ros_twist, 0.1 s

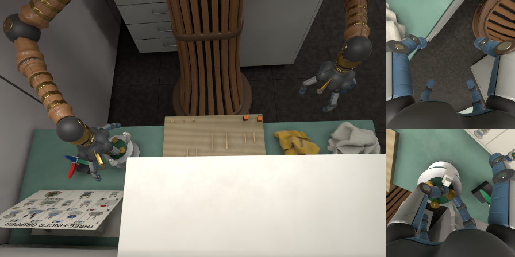R 603 -416 135, 0 0 -100, -23 -97 0, 19, tips 0 -20 178, 117 0 177, 1 19 178, -121 0 175. L 340 499 109, 0 0 -100, -1 -100 0, 150, tips 0 85 179, 85 0 179, 0 -84 179, -84 0 179. Base. Camera 861 50 1125, -33 -10 -94, -1 99 -10

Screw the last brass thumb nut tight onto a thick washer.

right_twist: {linear: {x: 0.000, y: 0.000, z: 0.000}, angular: {x: 0.05, y: -0.01, z: -0.64}}
right_gripper: {position: 0.006}
right_thumb: {thumb_x: 0.000, thumb_y: -0.040, thumb_z: 0.010}
right_index: {index_x: 0.000, index_y: 0.000, index_z: 0.000}
right_middle: {middle_x: 0.020, middle_y: 0.060, middle_z: 0.030}
right_ring: {ring_x: -0.020, ring_y: 0.000, ring_z: -0.006}
left_twist: {linear: {x: 0.000, y: 0.000, z: 0.000}, angular: {x: 0.00, y: 0.00, z: 0.00}}
left_gripper: {position: 0.150}
left_thumb: {thumb_x: 0.000, thumb_y: 0.000, thumb_z: 0.000}
left_index: {index_x: 0.000, index_y: 0.000, index_z: 0.000}
left_middle: {middle_x: 0.000, middle_y: 0.000, middle_z: 0.000}
left_ring: {ring_x: 0.000, ring_y: 0.000, ring_z: 0.000}
cmd_vel: {linear: {x: 0.000, y: 0.000}, angular: {z: 0.00}}
